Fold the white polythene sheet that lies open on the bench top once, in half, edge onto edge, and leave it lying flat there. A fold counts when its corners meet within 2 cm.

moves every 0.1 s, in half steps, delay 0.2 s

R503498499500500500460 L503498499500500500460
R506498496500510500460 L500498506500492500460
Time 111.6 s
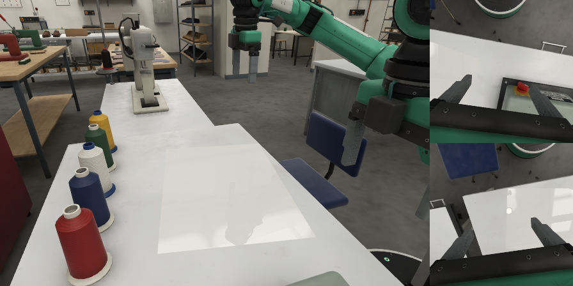C527 R521546443500600500529500404110e584506509 L555554319500600500530500405110e620512254

R512500491500524500460 L494500517500480500460
R516502491500534500460 L491502524500474500460
R516502491500536500460 L491502524500472500460
R514504490500534500474 L492504523499472502467
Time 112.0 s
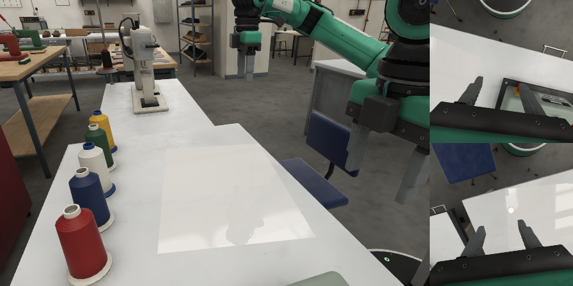C527 R522546442500600500514500401042e585506510 L553554323501600500541499409049e617512257

R515508488500536500500e501492496 L492506521499472502500
R514510490500536500500e501492496 L492508521502472501500
R514510490500534500500e499496497 L493510519502472501500
R512514491500534500500e499498497 L491512518500472500500
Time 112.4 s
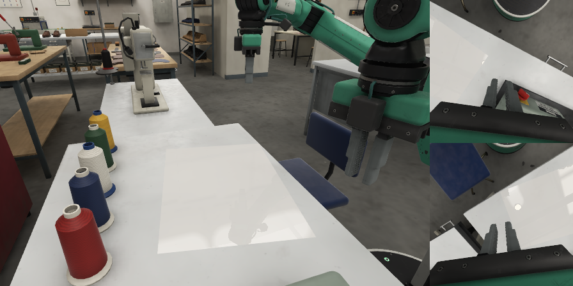C527 R525548440500600500487500401016e585505510 L551556328500600500560500420016e614511261

R512518491500536500500 L491514518500472500500
R512520491502536501500 L493516519500472500500
R512520491502534501500 L495518515501472503500
R512522491500534500500 L495520515501472503500
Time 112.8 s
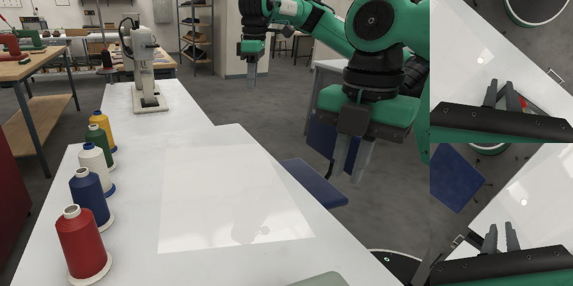C527 R527552438500600500461500408016e586505510 L549559332501600500576499435016e612511264

R513526492500536500500e490522505 L496522516500472500500
R511530493500536500500 L496524516500472500500
R508532495499534502500 L495524515500472500500
R511532493499534502500 L495526513500472500500
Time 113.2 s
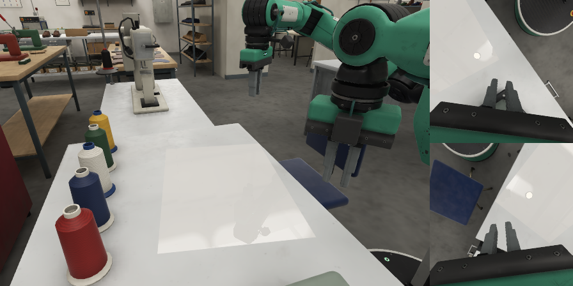C527 R529558437500600501438501422016e585508511 L547564336500600500588500452016e609511266

R511534493500536500500 L496528511500472500500e489504513
R509538493500536500500e489522500 L497530509502472501500e490504511
R508538495500534500500e487528502 L496530511501472503500
R508542495500534500500e491520501 L498534512499472502500
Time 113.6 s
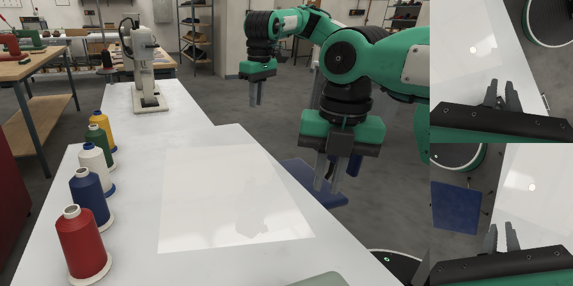C527 R530566435500600500419500441016e584511512 L546571339500600500596500472016e607512269

R508546495500536500500e491512497 L498536510500472500500
R508548495500536500500e490518498 L497538508500472500500
R506548494500534500500e489526502 L498538506502472501500
R506548496500534500500e489528502 L498540506502474501500
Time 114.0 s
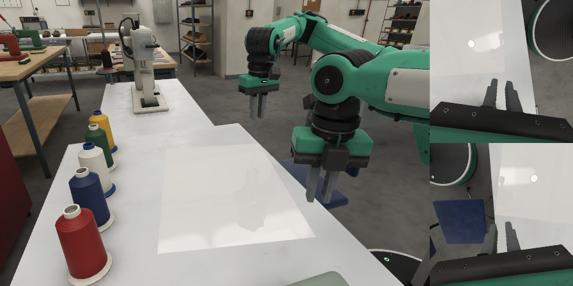C527 R532577435500600500406500465016e582515512 L545579341500600500600500493016e605514271

R506550496499534502500 L498540506500474500500
R505538498499524502500 L500530506500480500500
R504514499500510500500
hold
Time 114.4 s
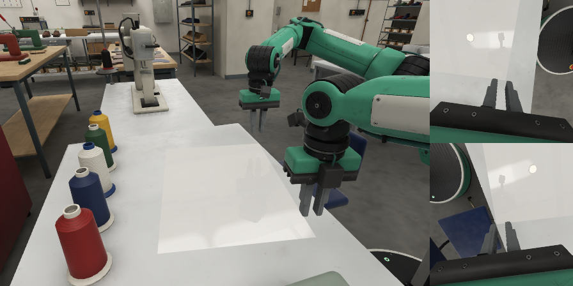C527 R532587434500600500401500487016e581520513 L544587343500600500599500512016e603517272

hold
hold
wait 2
R503496497 L505498498
hold
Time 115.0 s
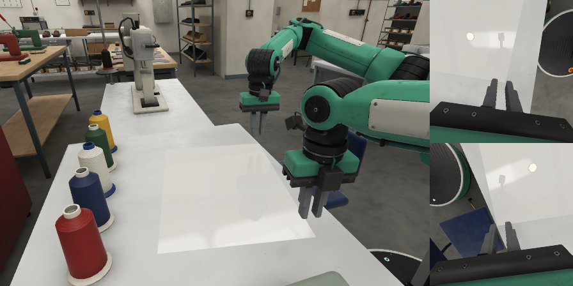C527 R532587434500600500401500488016e581520513 L544588343500600500599500512016e603518272

hold
hold
R506518502 L505518498
R509538505 L509538499
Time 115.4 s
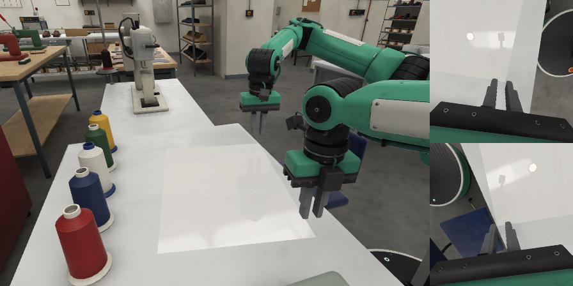C527 R533587434500600500401500488016e580520512 L544587343500600500599500512016e603517272

R507544505 L507544498
R504536499 L503536499
R504526499e492520499 L503526499
R503516499e492524499 L503516499
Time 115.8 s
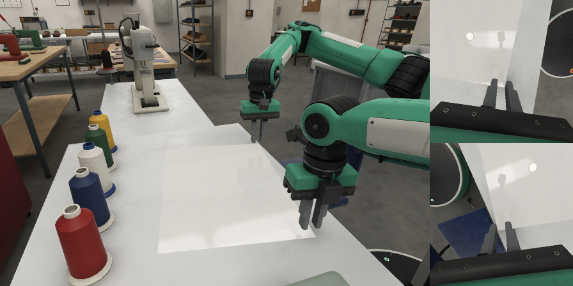C527 R533596435501600500401501488016e580523513 L545596342500600500599500512016e602522271

R503508499e494514498 L503508499
hold
hold
hold
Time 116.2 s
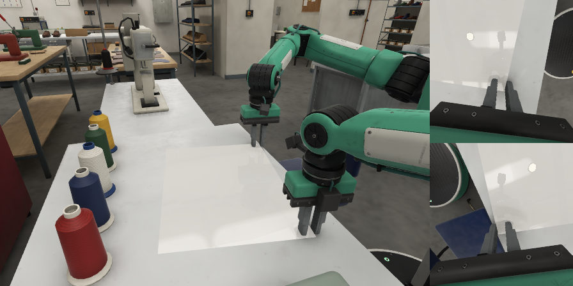C527 R534598435500600500401500488016e579526514 L545598342500600500599500512016e602523271

R503506499500500500497 L503504499500500500497
hold
hold
R503506499501500498497 L501504498500500500497
hold
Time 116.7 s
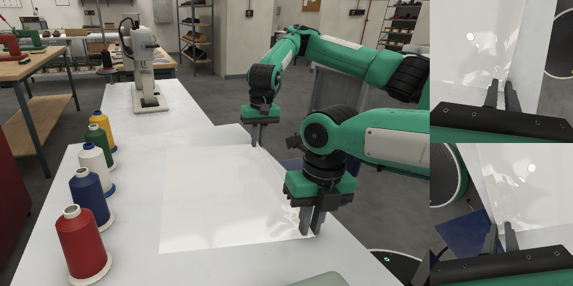C527 R534598435499600500401499488013e580526514 L545598342500600500599500512013e602523271

R502506501501500498497 L503504499500500500497
hold
R503506499500500500497 L503504499500500500497
hold
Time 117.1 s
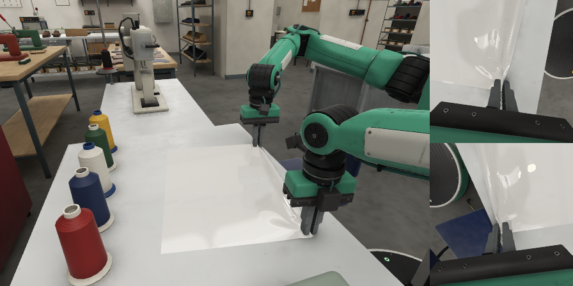C527 R533598435500600500401500488005e579526514 L545598342500600500599500512005e602523271

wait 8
R504506499
hold
hold
L503490499500500500518
L503476499
L501478498
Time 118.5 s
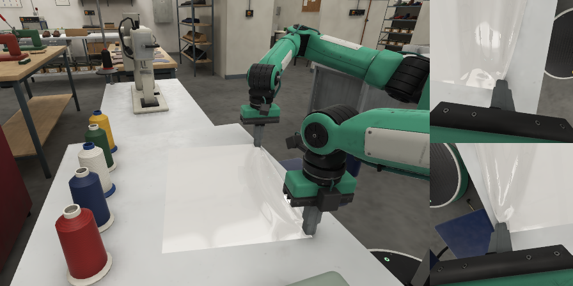C527 R533598434500600500401499488000e580526514 L545598342500600500599500512000e602522271

hold
hold
hold
hold
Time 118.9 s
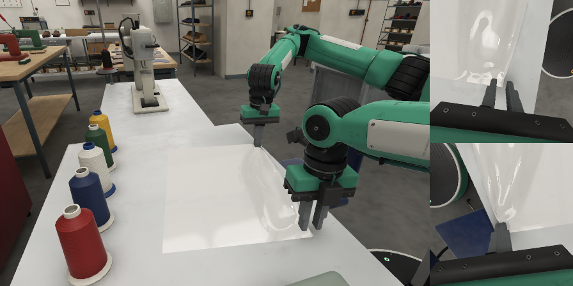C527 R533598434500600500401500488000e580526514 L545595342500600500599500512018e602521271

L494506498
L486514497
L490518498
L498516499
L501508498
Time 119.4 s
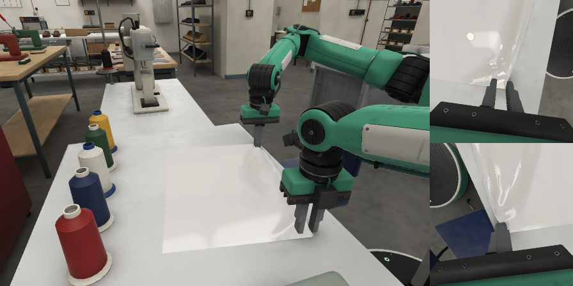C527 R533598434500600500401500488000e580526514 L543597342500600500599500512018e601523272

hold
hold
L503504499500500500497
L503504499500500500509
L501504498500500500497
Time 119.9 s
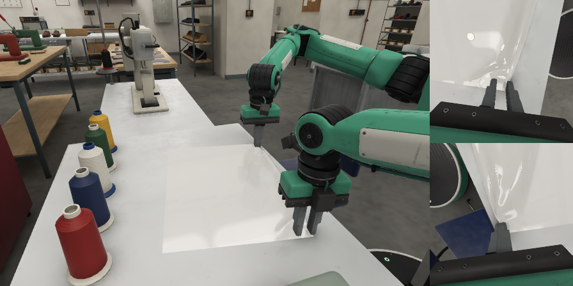C527 R534598434500600500401500488000e580526514 L543598342500600500599500512018e601523272

hold
hold
L503504497500500500497
hold
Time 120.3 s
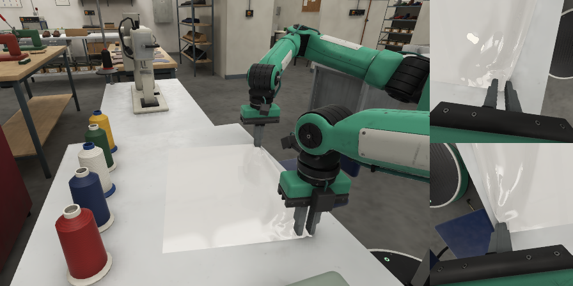C527 R533598434500600500401500488000e580526514 L543598342500600500599500512014e601524272

L501504498500500500497
hold
L503504499500500500497
hold
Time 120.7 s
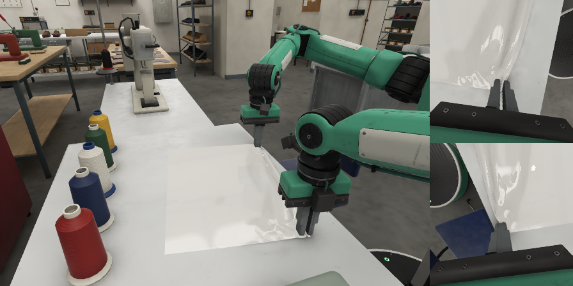C527 R533598434500600500401500488000e580526514 L543598342500600500599500512006e601524272

hold
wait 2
L503504499500500500509
hold
hold
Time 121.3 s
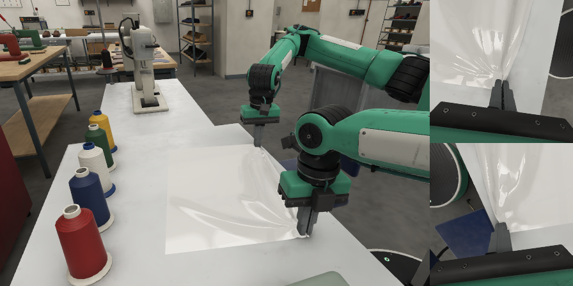C527 R533598434500600500401500488000e580526514 L543598342500600500599500512002e601524272

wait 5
R502492501501500498518
R502480501
R503478499
L503504497
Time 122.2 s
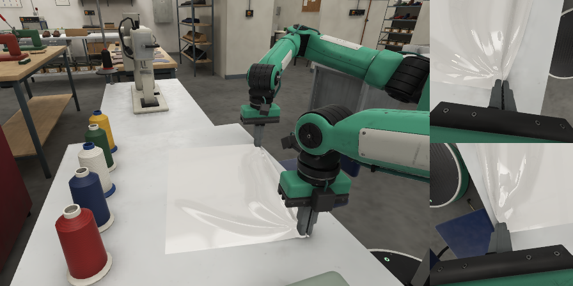C527 R533597435500600500401500488016e580526514 L543598342500600500599500512002e601523272

hold
hold
hold
R491506497
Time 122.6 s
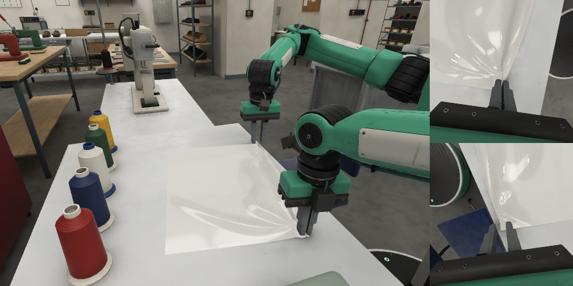C527 R534595435500600500401500488018e580525514 L543598342500600500599500512002e601523272

R481514495
R484518496
R496514499
R503508499
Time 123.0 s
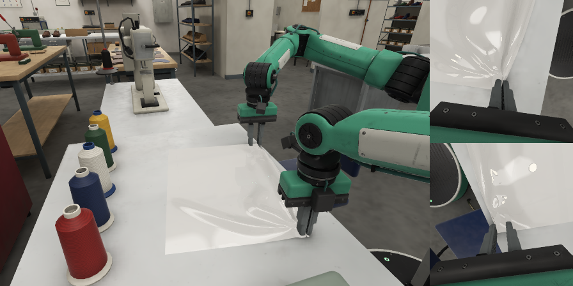C527 R531597434501600500401501488018e578526512 L543598342500600500599500512002e601523272

hold
hold
R503506499500500500497
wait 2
R504506499500500500509
hold
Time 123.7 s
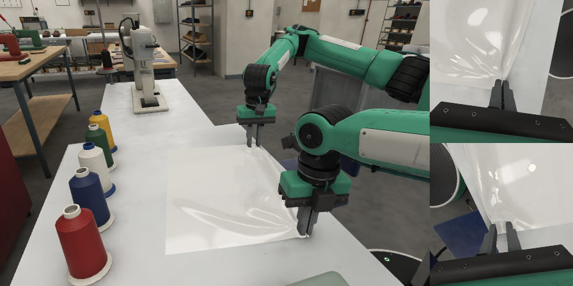C527 R530598434500600500401500488018e578526512 L543598342500600500599500512002e601524272

R503506499501500498497
hold
R503506499500500500497
hold
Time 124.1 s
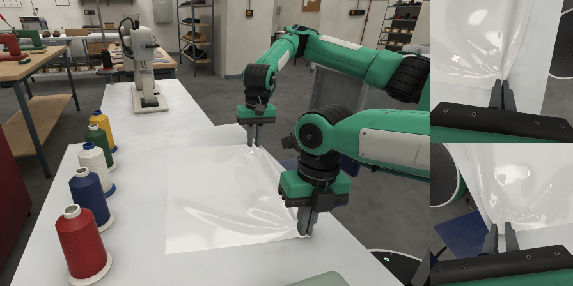C527 R530598434500600500401500487013e578526512 L543598342500600500599500512002e601524272

R504506501500500500497
hold
R504506499500502500497
hold
